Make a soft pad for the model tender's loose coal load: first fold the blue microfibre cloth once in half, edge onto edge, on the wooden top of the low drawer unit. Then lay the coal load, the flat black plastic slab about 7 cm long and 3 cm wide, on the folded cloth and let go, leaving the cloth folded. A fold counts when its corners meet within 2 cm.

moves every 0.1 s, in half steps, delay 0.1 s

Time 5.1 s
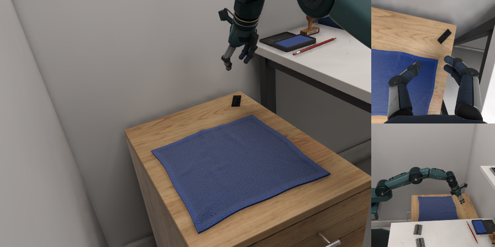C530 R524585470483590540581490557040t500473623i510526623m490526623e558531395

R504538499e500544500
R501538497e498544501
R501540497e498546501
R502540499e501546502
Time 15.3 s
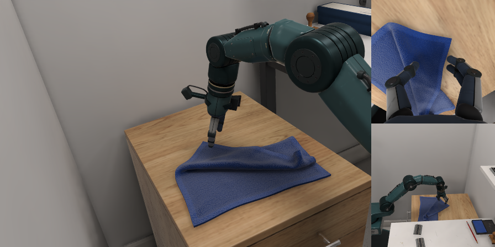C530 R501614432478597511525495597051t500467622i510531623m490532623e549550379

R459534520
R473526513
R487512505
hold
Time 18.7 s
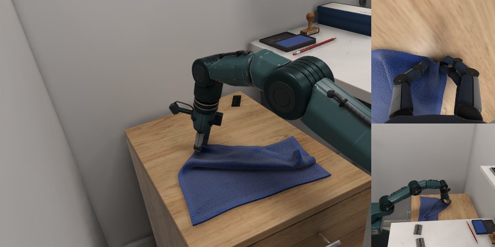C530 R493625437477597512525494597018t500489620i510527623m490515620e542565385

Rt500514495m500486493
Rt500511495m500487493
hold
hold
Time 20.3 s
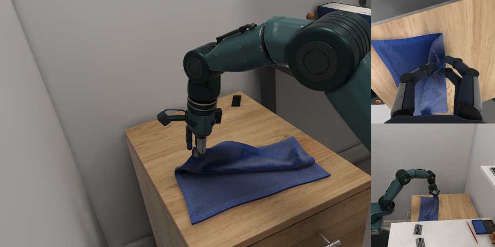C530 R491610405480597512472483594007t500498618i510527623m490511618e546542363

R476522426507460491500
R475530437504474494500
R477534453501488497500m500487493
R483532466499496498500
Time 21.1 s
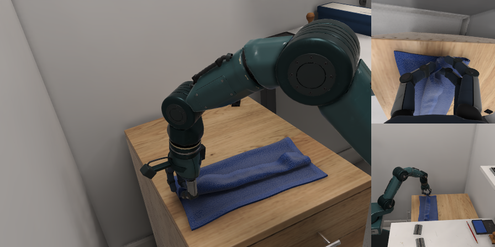C530 R483620388483598511451482585007t500498618i510527623m490511618e540542357

hold
hold
hold
R503498501
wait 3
R506498489
R509498479
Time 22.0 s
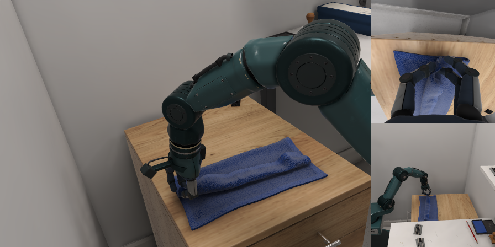C530 R484620388483598511451482585007t500498618i510527623m490511618e540542356

R507498484
hold
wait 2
Rt500492502i500494500m500511505
Rt500465504i500503500m500523506
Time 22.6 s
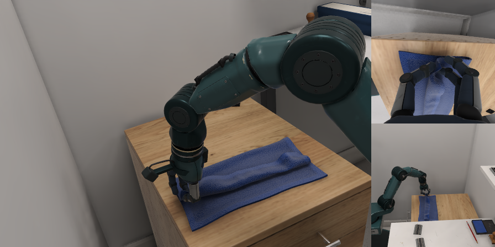C530 R485620386483598511451482585007t500498618i510527623m490511618e541541355

Rt500451501i500512500m500536504
Rt500454499i500522500m500535500
Rt500470499i500527500m500528499
Rt500479501i500528500m500523499
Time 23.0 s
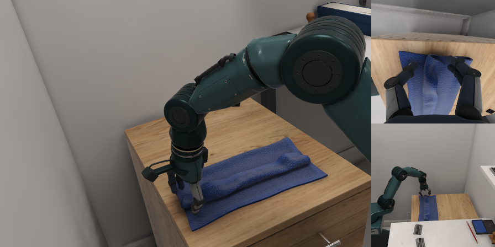C530 R485620386483598511451482585075t500452621i510539623m490544623e541541355

hold
Rm500508500
hold
hold
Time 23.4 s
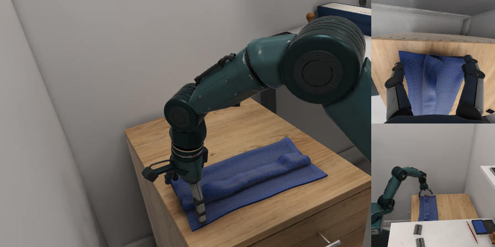C530 R485620386483598511451482585106t500436622i510563623m490563623e541541355

R502494499
R505478502
R511460506
R526450522501504502500
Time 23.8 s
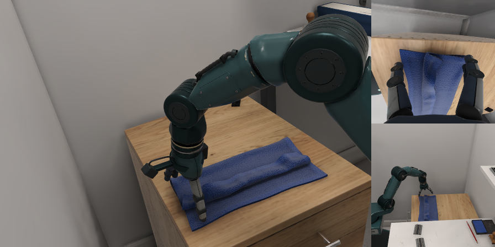C530 R485616387483598511451482585106t500436622i510563623m490563623e543540355

R540450538501512502500
R552464546496532501500
R556478549495552504500
R550490547496562506500
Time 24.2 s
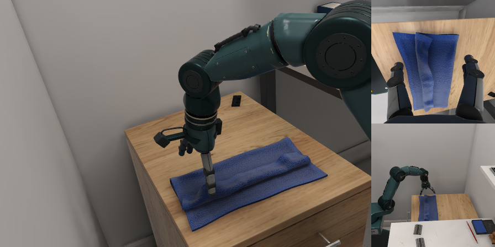C530 R496608396484598513473483595106t500436622i510563623m490563623e550537357

R546498542496566506500
R542502537496566506500
R539504534497566508500
R536508533497566510500
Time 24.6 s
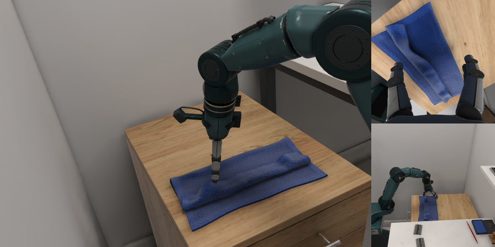C530 R505609405486597518523486596106t500436622i510563623m490563623e553536358

R536512531497566510500
R533512530499566509500
R533516530500566511500
R533520530500566511500
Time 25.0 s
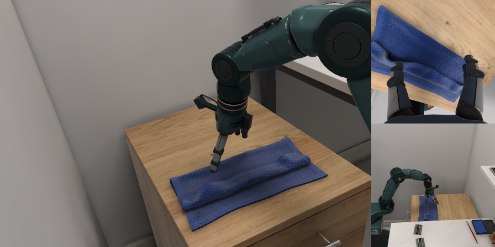C530 R512612412489597522568491573106t500436622i510563623m490563623e554536359

R533524530500564511500
R530532527502548510500
R526538524502530506500
R518534514501516502500
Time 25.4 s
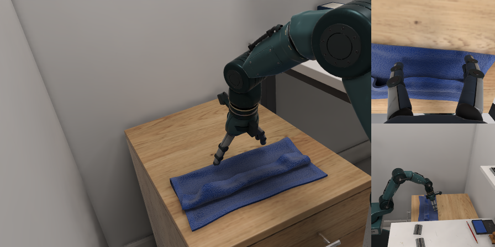C530 R518619419491596526590496544106t500436622i510563623m490563623e554538362

R510526505
R510514487
R514504471
R518500457496500500500
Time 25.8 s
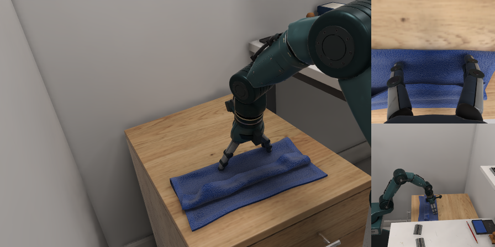C530 R521623417492596527591496542106t500436622i510563623m490563623e554538362

R520498447493500498500
R523498442494500496500
R523498442495500498500
R523500444493500498500
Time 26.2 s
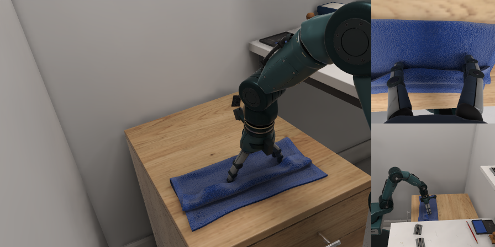C530 R525623404494597523591496542106t500436622i510563623m490563623e557534354

R523500444493500498500
R523498444495500498500
R521496445495500498500
R519480454
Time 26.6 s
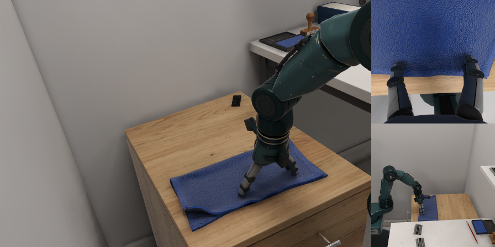C530 R530623392495598519591497542106t500436622i510563623m490563623e561532346

R514462469497500499500
R505444490
R496436512
R486440546
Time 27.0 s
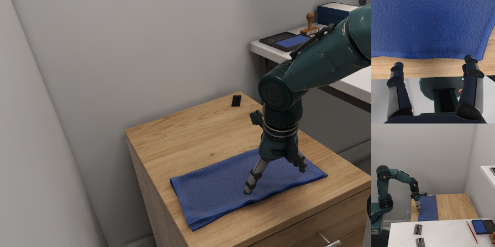C530 R531612389495598518591497542106t500436622i510563623m490563623e566531339

R477450567
R483472550
R496490517
hold
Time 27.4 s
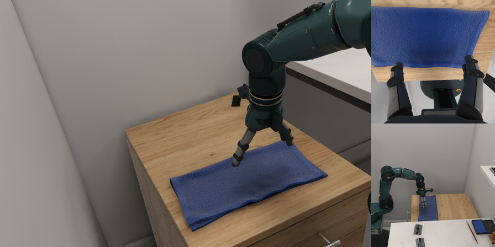C530 R527605399496598517591497542106t500436622i510563623m490563623e563531346

hold
R497500525503500501500
R491500553505500502500
R488502575511502506500
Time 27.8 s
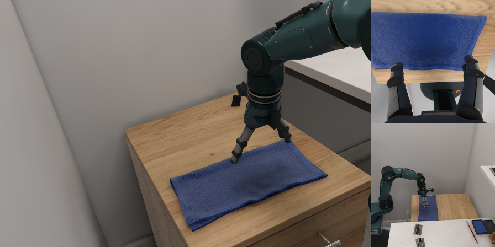C530 R526605405495598519591497542106t500436622i510563623m490563623e562532350

R487502589517502511500
R485502594521504511500
R485504594525504514500
R485504594527504515500
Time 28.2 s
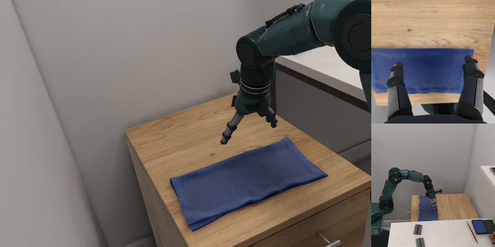C530 R522606425488594533592498539106t500436622i510563623m490563623e559535360

R485504594527504515500
R483506595527504515500
R484508596530504516500
R484510596530502516500
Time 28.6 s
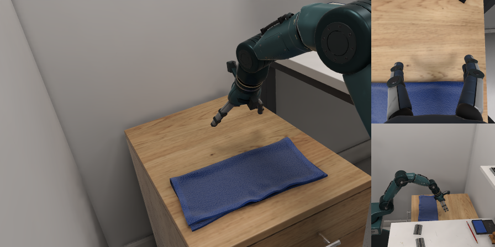C530 R518608447479583551593501536106t500436622i510563623m490563623e556541370

R485510594528502517500
R483512595528502517500
R483514595527502515500
R482518593525502514500
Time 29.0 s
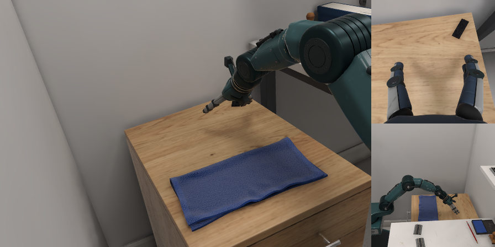C530 R514611468472569567593504535106t500436622i510563623m490563623e554551382

R482520591523502515500
R482522582520500512500
R484524570516500507500
R487524550508500505500
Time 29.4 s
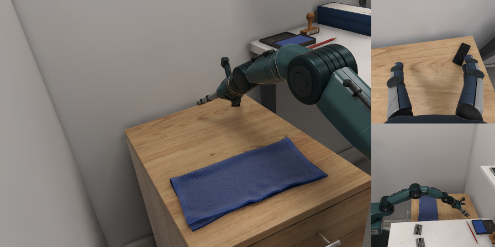C530 R510616486468557575593506535106t500436622i510563623m490563623e552568393

R488522530
R495512515503500501500
hold
R502498499
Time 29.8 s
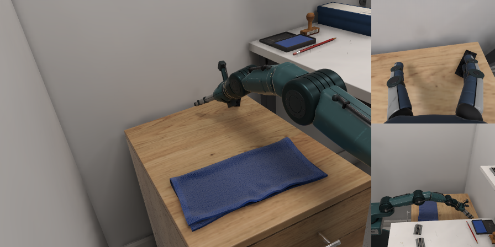C530 R508619491467556576593507536106t500436622i510563623m490563623e552577396

hold
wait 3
R501498497
R502498495
hold
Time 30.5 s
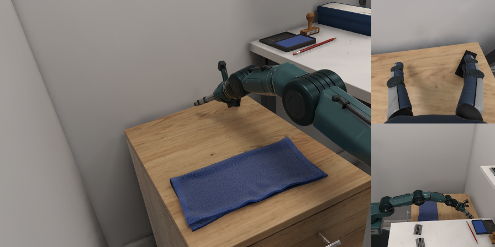C530 R508619491467556576593507536106t500436622i510563623m490563623e552576396

hold
hold
R502500499
R502504499
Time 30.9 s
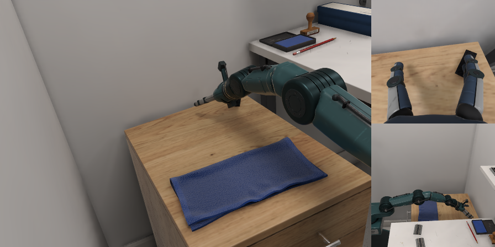C530 R509619490467556576593507536106t500436622i510563623m490563623e552576396

R502506499
R504506499
R504506499
R504504499
